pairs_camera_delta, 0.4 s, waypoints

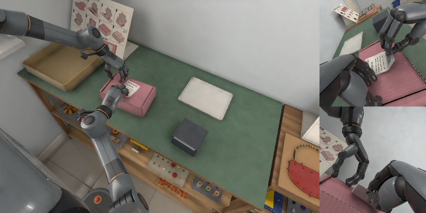R -180 -67 860, 27 -22 94, 37 -88 -31, 0, tips 17 43 121, 24 54 124, 6 54 123, -13 47 119. L -216 -140 921, -9 64 76, -97 -23 7, 31, tips 17 -23 123, 26 -71 124, 6 -70 124, -15 -71 121. Base. Camera 773, 7 -58 -81

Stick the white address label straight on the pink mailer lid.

R: position x=+5 y=-7 z=-2 rotation rx=+0.0 ry=+0.0 rz=+0.2 thumb thumb_x=+5 thumb_y=+22 thumb_z=-10 index index_x=-1 index_y=-18 index_z=-9 middle middle_x=+0 middle_y=-14 middle_z=-9 ring ring_x=+0 ring_y=-3 ring_z=-1 | L: position x=+0 y=+5 z=+7 rotation rx=+0.0 ry=+0.0 rz=+0.0 grip=+1 thumb thumb_x=+0 thumb_y=+0 thumb_z=+0 index index_x=+0 index_y=+0 index_z=+0 middle middle_x=+0 middle_y=+0 middle_z=+0 ring ring_x=+0 ring_y=+0 ring_z=+0 | base forward=+0 left=+0 turn_left=+0.0
